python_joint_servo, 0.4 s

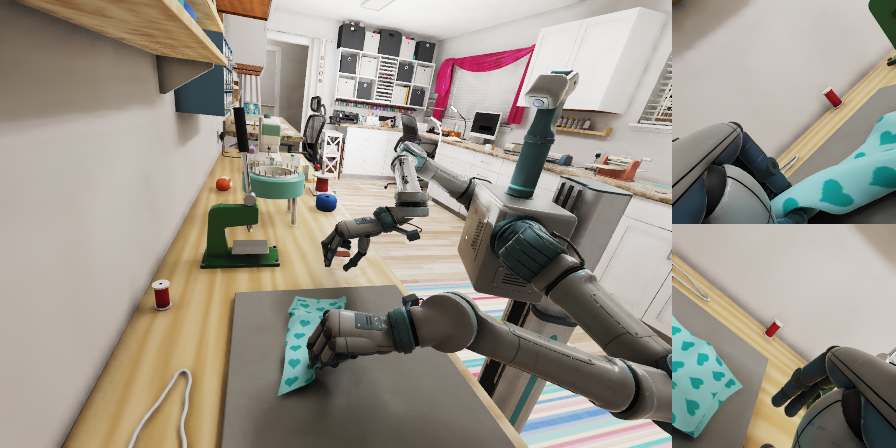R joints 113 0 82 99 30 85 -114, 477 227 81, 29 11 -95, 89 34 31, 33, tips 15 23 122, 24 72 123, 7 72 123, -9 32 78, -18 32 70. L joints 115 126 70 129 -115 -40 36, 463 482 46, 50 10 -86, -84 -15 -51, 1, tips 16 -30 121, 22 -45 118, 6 -46 122, -8 -29 64, -17 -31 56. Torso joints 626. Camera 402 848 431, 13 -92 -37, -98 -19 11
right.servo_j([1.964, -0.008, 1.425, 1.727, 0.523, 1.477, -1.988])
right.gripper.move(0.033)
right.move_thumb(0.015, 0.023, 0.122)
right.move_index(0.024, 0.072, 0.123)
right.move_middle(0.007, 0.072, 0.123)
right.move_ring(-0.009, 0.032, 0.078)
right.move_little(-0.018, 0.032, 0.070)
left.servo_j([2.003, 2.203, 1.222, 2.245, -2.007, -0.698, 0.631])
left.gripper.move(0.001)
left.move_thumb(0.016, -0.030, 0.121)
left.move_index(0.022, -0.045, 0.118)
left.move_middle(0.006, -0.046, 0.122)
left.move_ring(-0.008, -0.029, 0.064)
left.move_little(-0.017, -0.031, 0.056)
torso.move(0.626)

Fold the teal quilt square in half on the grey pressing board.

right.servo_j([1.866, -0.103, 1.505, 1.400, 0.826, 1.286, -2.407])
right.move_index(0.023, 0.072, 0.123)
right.move_middle(0.006, 0.072, 0.123)
right.move_little(-0.018, 0.033, 0.071)
left.gripper.move(0.000)
left.move_thumb(0.016, -0.044, 0.116)
left.move_index(0.020, -0.041, 0.116)
left.move_middle(0.005, -0.038, 0.118)
left.move_ring(-0.008, -0.029, 0.063)
left.move_little(-0.016, -0.031, 0.058)
